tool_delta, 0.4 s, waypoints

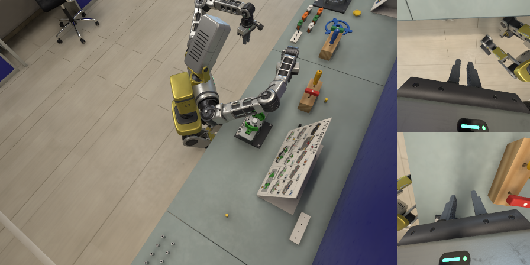R 331 1164 921, 1 100 2, 99 -1 -13, 35. L 141 1119 1203, -1 100 0, -74 0 -67, 16. Base. Camera 1316, -12 88 47, 99 13 0

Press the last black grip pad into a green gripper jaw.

R379559554501499501500 L500500500 B500500500
